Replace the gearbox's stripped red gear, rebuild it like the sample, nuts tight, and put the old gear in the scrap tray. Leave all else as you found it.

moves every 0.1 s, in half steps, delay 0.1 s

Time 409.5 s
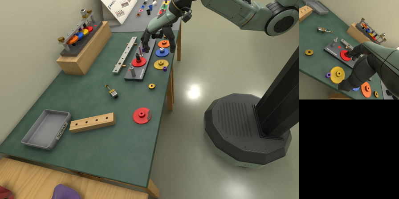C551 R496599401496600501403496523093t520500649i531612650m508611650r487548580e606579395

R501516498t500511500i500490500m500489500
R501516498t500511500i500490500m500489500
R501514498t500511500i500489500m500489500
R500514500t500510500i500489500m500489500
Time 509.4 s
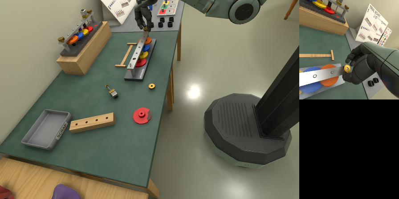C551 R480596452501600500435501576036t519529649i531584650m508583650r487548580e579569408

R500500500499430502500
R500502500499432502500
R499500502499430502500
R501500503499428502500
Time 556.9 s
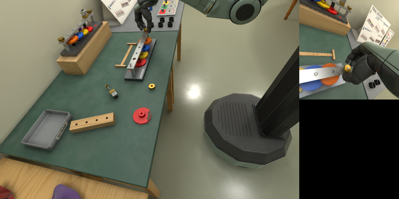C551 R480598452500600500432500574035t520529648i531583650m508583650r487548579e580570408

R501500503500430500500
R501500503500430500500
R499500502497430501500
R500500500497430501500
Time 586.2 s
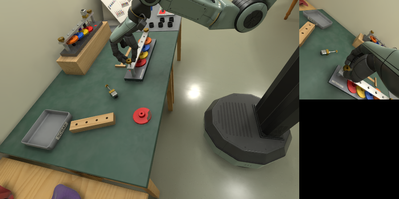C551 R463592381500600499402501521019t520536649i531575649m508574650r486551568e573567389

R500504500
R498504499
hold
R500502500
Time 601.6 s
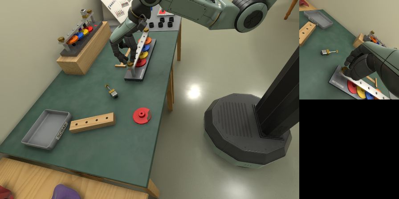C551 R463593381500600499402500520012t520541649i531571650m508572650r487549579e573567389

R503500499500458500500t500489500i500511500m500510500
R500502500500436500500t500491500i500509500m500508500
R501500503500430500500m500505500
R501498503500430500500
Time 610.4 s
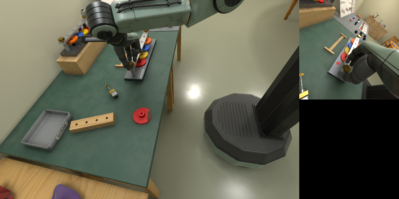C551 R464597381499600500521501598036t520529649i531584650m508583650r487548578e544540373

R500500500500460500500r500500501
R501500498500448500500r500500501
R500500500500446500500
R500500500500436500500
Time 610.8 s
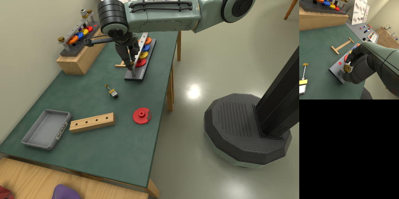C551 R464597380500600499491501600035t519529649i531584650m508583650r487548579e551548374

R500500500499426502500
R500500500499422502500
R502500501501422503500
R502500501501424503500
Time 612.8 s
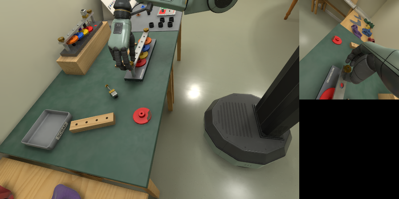C551 R463597381500600501473501404035t519529649i531584650m508583650r487548580e553553402

R500498500500452500500
R498498499501478498500
hold
hold
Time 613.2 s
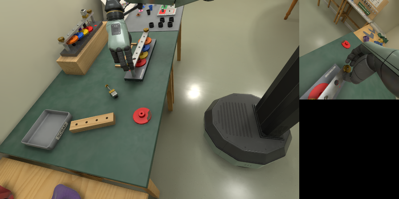C551 R462597380500600501501501400035t519529649i531584650m508583650r487548580e543542402

hold
hold
Rt500505500i500495500m500496500
Rt500506500i500494500m500495500
Rt500506500i500494500m500495500
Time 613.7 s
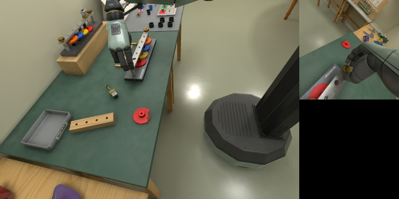C551 R462597380500600501500501400031t520531649i531581650m508581650r487548580e543542402

Rt500501500i500494500m500494500
Ri500494500m500495500
Ri500494500m500494500
Ri500493500m500494500
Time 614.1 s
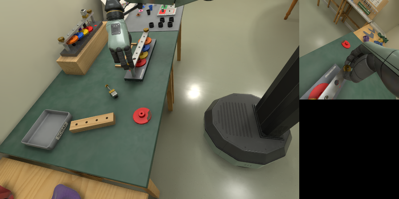C551 R463597381500600501500501400022t519533649i531574651m508574650r487548580e543542402

Rt500503499i500498499m500499499
Rt500509498i499497498m500499498r500500499
Rt501514497i499495498m500497498r500500497
Rt501516496i499493498m500494498r500500496
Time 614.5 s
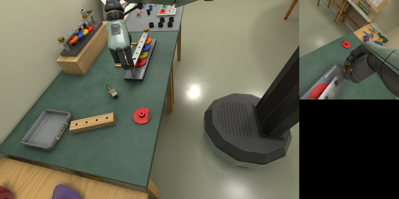C551 R463597380500600501500501400020t519534649i531573650m508573650r487548579e543542402

Ri499492498m500494498
R501500498500512500500r500500496
R501500498500538500500
R500500500499556502500r500500497
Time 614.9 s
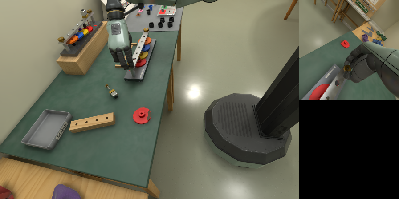C551 R463597381501600501492501400018t519535649i531572650m508572650r487548574e544543402

R502500501499562502500t503514497r500501497
R500500500500568500500
R500500500500574500500m500493497r500501497
R503500499500576500500
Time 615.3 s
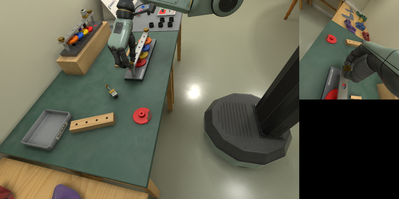C551 R463597381501600500445501417018t519535649i531572650m508573650r487549571e557556401

R501500498500572500500r500501498
R501500498500570500500
R503500499502570501500r500502499
R503500499502570501500
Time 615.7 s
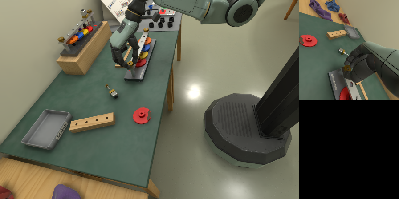C551 R463597381501600499409500459018t518535649i531572650m508573650r487550569e569565397

R503500499502568501500
R503500499502568501500
R503500499501568498500
R501500498501568498500
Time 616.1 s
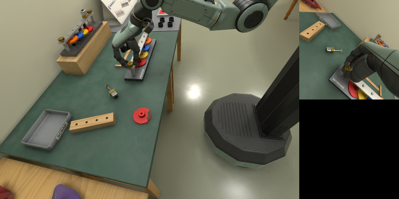C551 R463597381500600499401500511018t519536649i531573651m509573650r487552568e575568391

R502500497501570498500t504512497i498491497r500500499
R502500497503572499500
R499500497503574499500
R499500497501576498500
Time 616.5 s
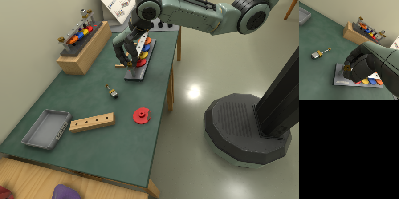C551 R464597381499600498421500561018t520536649i531572651m509573650r487552567e572566384

R499498497501576498500
R499500497502578497500
R499500497501578496500
R499500497499572497500
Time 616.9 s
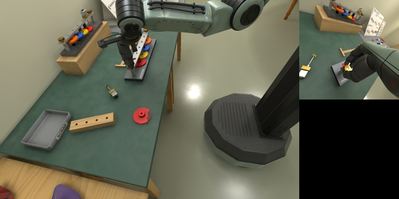C551 R464597381499600499469501595018t520535649i531572650m508573650r487552567e561557377

R499500497501564498500
R499500497501558498500
R499500497499542497500
R498500499499518497500
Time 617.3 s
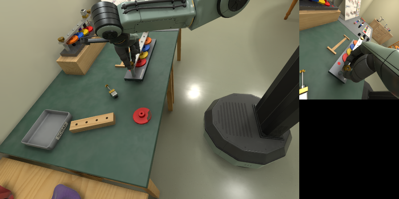C551 R464597381498600500516501599018t519535649i531572650m508573650r487552567e547544373

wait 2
Rt503509497i499494498m499495498
Rt501503500i500498500m500499500
Rt500499500i500501500m500501500
hold
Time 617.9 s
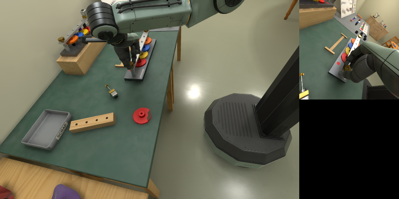C551 R464597381499600500520501598019t519534649i532573651m508573650r487552567e545540373

Rt500499500i500501500m500501500
Ri500501500m500501500
Rt500497500i500503500m500503500
Rt500494499i499509499m500508499r500498504
Ri499509499m500510499r500497507
Rt500497500m500506500r500497508
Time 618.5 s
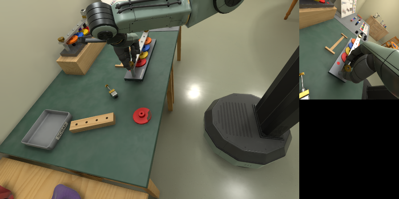C551 R463597380499600499520501598028t519531649i531577650m508578650r487551568e544540373

Rt501500500i500502500r500499507
Rr500500505
R500500500500494500500m500499500r500500504
R500500500500472500500
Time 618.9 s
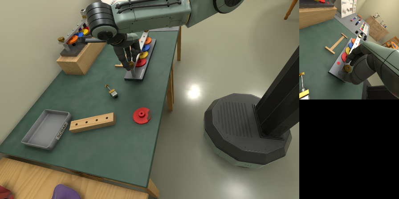C551 R463597380499600499520501598036t520529648i531584650m508584650r487548577e544540373

R501500498500450500500
R501500498500440500500
R502500501500432500500
R502500501499426502500
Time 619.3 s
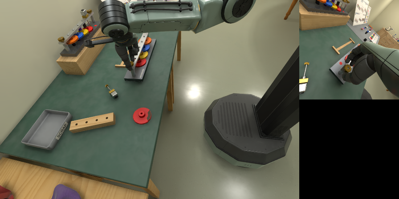C551 R463597380500600499487501599036t520529648i531584650m508583650r487548580e553550374

R502502501501422503500
R502502501501422503500
R502500501499424502500
R500500500499426502500
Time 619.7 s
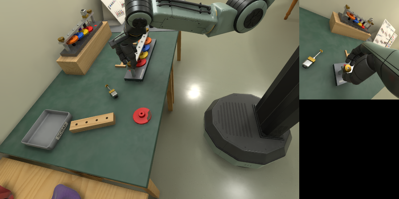C551 R464597381500600499434501575036t520529648i531584650m508583650r487548580e567563381

R498500499499428502500
R500500500499430502500
R500500500500432500500
R500500500498432499500
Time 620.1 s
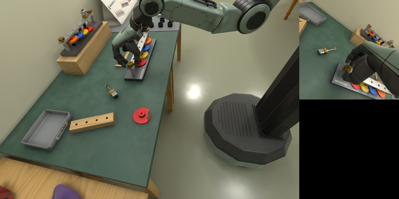C551 R463597381500600500404500528036t520529648i531584650m508583650r487548580e574568388

R500500500497432501500
R499500502497432501500
R499502502498432499500
R499500502498430499500
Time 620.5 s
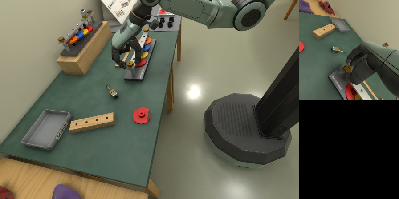C551 R463597381500600501403500476036t520529648i531584650m508583650r487548580e573567394

R500500500497430498500
R498500499497430498500
R497498501498426499500
R499498502498424499500
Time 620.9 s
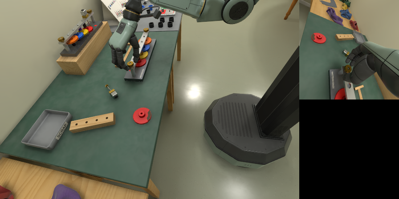C551 R463598381500600501429501429036t520529648i531584650m508583650r487548580e564562399

R500498500498426499500
R500498500499432497500
R500498500499436497500
R500498500498452499500
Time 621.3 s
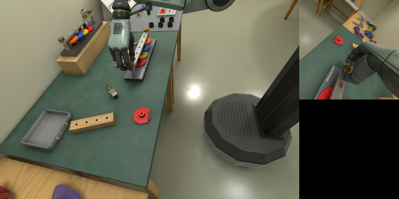C551 R463598381500600501478501402036t520529648i531583650m508583650r487548580e550549402

R502498501498478499500
hold
hold
Rt500501500i500498500m500499500
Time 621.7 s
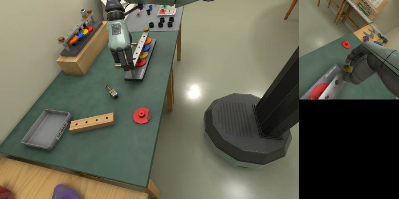C551 R463597381500600500501500400036t520529648i531584650m508583650r487548580e544542403

Rt500504500i500495500m500495500
hold
Rt500504500i500495500m500495500
Rt500503500i500495500m500495500
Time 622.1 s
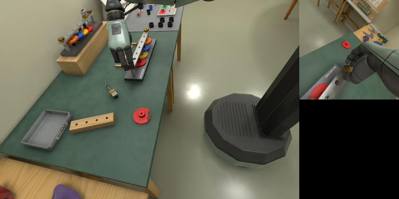C551 R463597381500600500500500400029t520532648i531579650m508580650r487548580e544542403

Rt499503500i500495500m500495500
Rt499504500i500495500m500495500
Rt500499500i500495500m500500499
R500500500500504500500t500502499i500499499m500499499
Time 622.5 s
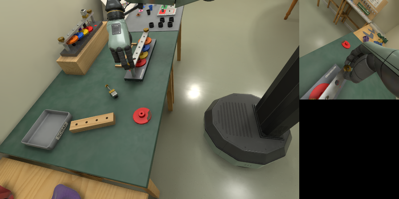C551 R463597381500600500500500400022t520534649i531574650m508575650r487548580e544542403

R500500500500526500500t500507499i499498499m500496499r500500498
R500502500500550500500t501512497i499496498m500494498r500500496
R500500500500560500500
R500500500500568500500t502511497i499495499r500500496
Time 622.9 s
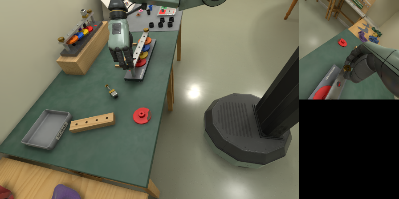C551 R463597381500600500480500402020t519535649i531573650m508574650r487548578e549549403

R498500499500574500500t502511497m499494498r500500497
R500500500500576500500r500500497
R501500498502574501500i499495498r500501497
R499500497502570501500r500501497
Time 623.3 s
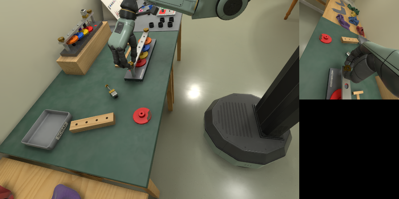C551 R463597381501600499432500427019t519536648i531573650m508574650r487548573e563561400

R499500497500570500500
R501500498502570501500t503511497r500501497
R500500500502568501500
R500500500502568501500
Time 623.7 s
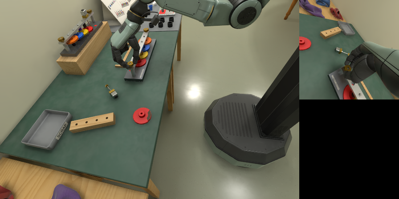C551 R463597381501600499404501473018t519536648i531573649m508574650r487549570e572567394

R501500498502568501500r500502499
R501500498501568498500
R500500500501570498500
R500500500503570499500
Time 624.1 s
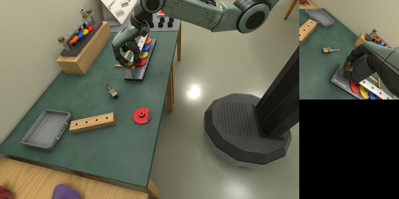C551 R463597381500600498403500526018t519536648i531573650m508574650r487552568e575568388

R500500500503572499500
R498500499501574498500
R498500499501576498500
R498500499502578497500
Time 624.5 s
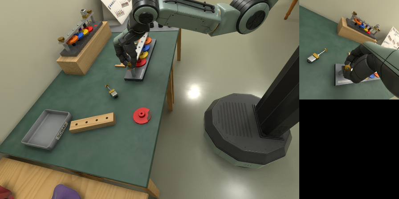C551 R464597381499600498432500573018t520536648i531573649m508573650r487552568e568564381

R498500499501580496500
R498500499501576498500
R500500500501566498500
R500498500499560497500
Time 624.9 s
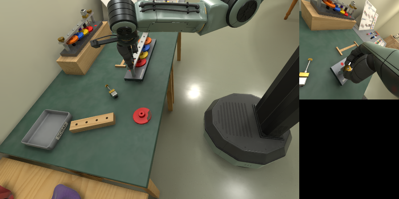C551 R463598381498600499485501599018t519536648i531573649m507573649r487552568e555552375

R500498500499550497500
R500498500499528497500
hold
hold
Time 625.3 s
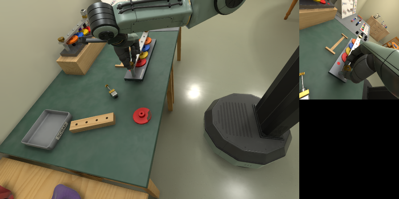C551 R463597381498600500520501598018t519536648i531573649m507573650r487552568e545541373

hold
hold
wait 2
R499498497
hold
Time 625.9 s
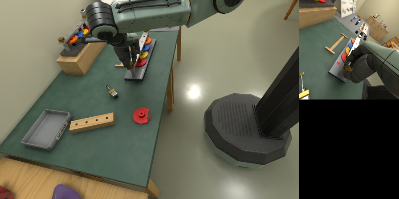C551 R463597380499600499520501598018t519536648i531573649m507573650r487552568e544540373

hold
Rt502509498m500496498
Rt501504499i499498499m500498499
Rt500499500i500501500m499500500
Rm500501500
R500500500t500499500
Rt500499500i500501500m501501500
Rt500497500i500502500m500502500
Rt500494500i500508500m500507500r500499502
Rm500509499r500498506
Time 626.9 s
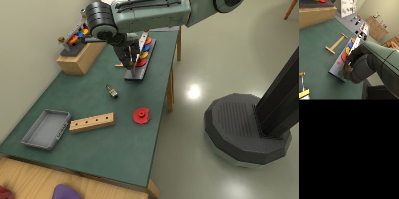C551 R463597380499600499520501598023t519534648i531576650m508577650r487552568e544540373

Rt500497501m501505500r500499506
R500500500500498500500r500499507
R500500500500480500500r500499506
R502500501500456500500r500498505
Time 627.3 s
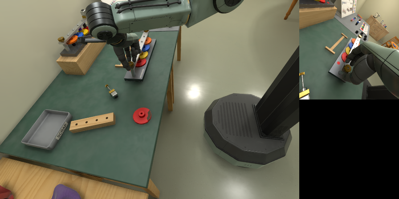C551 R463597380499600499520501598036t519529649i531583650m508584650r487550574e544540373

R502500501500444500500
R502500501502438501500
R500502500502428501500
R500502500500422500500
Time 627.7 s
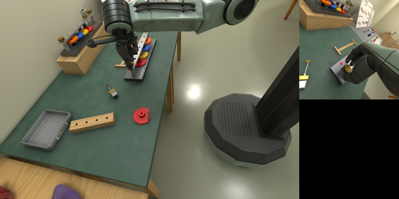C551 R463597380500600499480501598035t519529649i531583650m508584650r487548579e555552375

R502500501499422502500
R502500501499424502500
R502502501499426502500
R500502500499428502500
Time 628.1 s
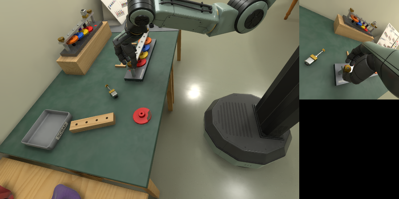C551 R463597381500600500428501569035t519529649i531583650m508583650r487548579e568564382

R500502500499428502500
R500500500499430502500
R500500500497432501500
R500500500498432499500
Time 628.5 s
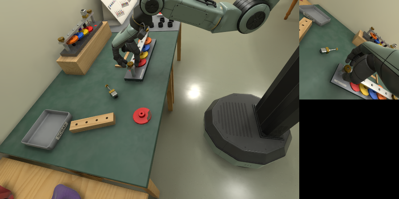C551 R463597381500600500402500520035t519529649i531583650m508583650r487548579e574568388

R500500500498432499500
R498500499497432501500
R498500499497432501500
R500500500498430499500
